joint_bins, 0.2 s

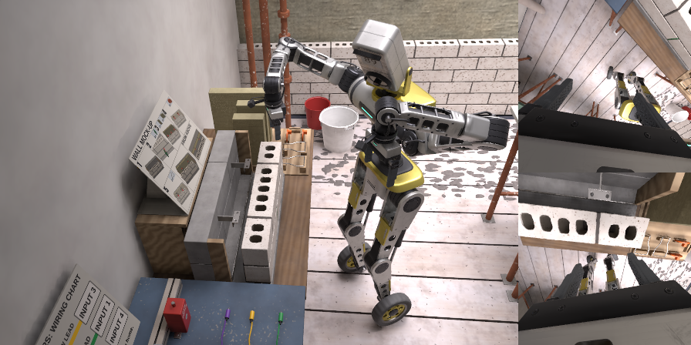R joints 115 51 -104 113 -73 89 -112, 394 -202 385, 1 0 -100, -15 -99 0, 80. L joints 13 127 19 111 137 -103 28, 276 338 560, 1 0 -100, 0 -100 0, 110. Torso joints 480. Base. Camera 896 1176 1470, -22 -72 -66, -93 35 -8

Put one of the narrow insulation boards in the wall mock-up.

129 129 129 131 128 128 130 185 132 127 127 130 128 127 129 255 128 146 127 111
